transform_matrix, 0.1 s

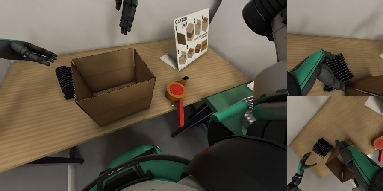R 553 -79 1164, -8 91 -40, 26 -37 -89, 28, tips 56 104 75, 27 143 96, 4 150 106, -17 142 101, -40 121 88. L 612 184 986, -18 -73 -66, -95 -4 31, 96, tips 15 10 123, 21 -104 125, 4 -104 126, -13 -104 122, -28 -103 103. Base. Camera 133 -31 1264, 50 -26 -83, -38 -92 6
right matrix: 0.962 0.262 -0.082 0.553 0.178 -0.366 0.914 -0.079 0.210 -0.893 -0.398 1.164; gripper: 0.028; thumb: 0.056 0.104 0.075; index: 0.027 0.143 0.096; middle: 0.004 0.150 0.106; ring: -0.017 0.142 0.101; little: -0.040 0.121 0.088
left matrix: 0.258 -0.949 -0.182 0.612 -0.680 -0.044 -0.732 0.184 0.686 0.313 -0.657 0.986; gripper: 0.096; thumb: 0.015 0.010 0.123; index: 0.021 -0.104 0.125; middle: 0.004 -0.104 0.126; ring: -0.013 -0.104 0.122; little: -0.028 -0.103 0.103
base: 0.000 0.000 0.000

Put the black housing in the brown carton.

right matrix: 0.962 0.262 -0.082 0.552 0.177 -0.366 0.914 -0.078 0.210 -0.893 -0.398 1.164; thumb: 0.055 0.104 0.075; middle: 0.004 0.153 0.102; ring: -0.018 0.145 0.097; little: -0.040 0.122 0.086
left matrix: 0.413 -0.899 -0.148 0.611 -0.607 -0.150 -0.780 0.185 0.679 0.412 -0.608 0.990; thumb: 0.015 0.010 0.124; ring: -0.013 -0.105 0.122; little: -0.028 -0.104 0.103
